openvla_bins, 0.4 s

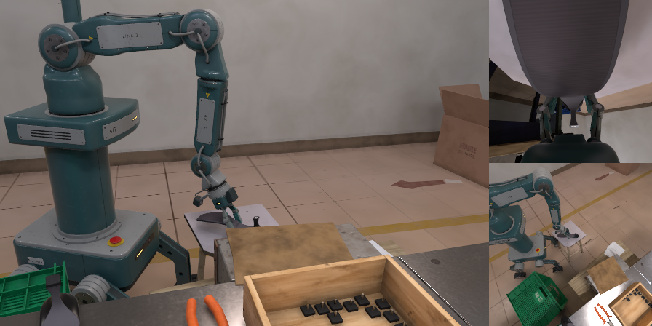R -28 180 1145, 41 89 16, 39 -34 86, 40. Base. Camera 1115, 2 -93 -37

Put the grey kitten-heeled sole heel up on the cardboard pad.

130 105 115 128 128 128 112 128 128 128
